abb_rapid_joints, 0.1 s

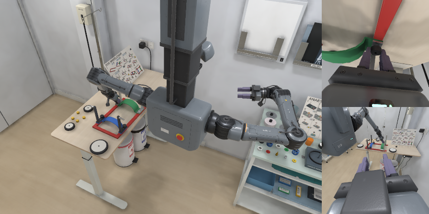R joints 87 77 -77 108 -36 76 55, 396 -224 1304, -31 94 -14, 93 33 17, 44. L joints 37 112 -93 95 -5 14 92, 267 712 937, 50 4 -86, -8 100 -1, 28. Torso joints 480. Base. Camera -876 -413 2228, 64 39 -66, 51 -86 -1
T_ROB_R: MoveAbsJ [86.5,77.4,-77.1,108.2,-35.9,76.2,54.8], vmax, fine, tool0;
T_ROB_R: g_MoveTo 44.1;
T_ROB_L: MoveAbsJ [37.4,112.0,-93.1,95.4,-4.6,14.4,91.8], vmax, fine, tool0;
T_ROB_L: g_MoveTo 28.0;
Set_torso [480.4];
Set_base [0.0,0.0,0.0];

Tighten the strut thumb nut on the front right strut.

T_ROB_R: MoveAbsJ [86.4,77.4,-77.0,108.2,-35.7,76.2,54.9], vmax, fine, tool0;
T_ROB_L: MoveAbsJ [31.6,108.5,-88.5,85.6,-5.2,32.1,72.0], vmax, fine, tool0;
T_ROB_L: g_MoveTo 22.5;
Set_base [-0.1,0.0,0.0];
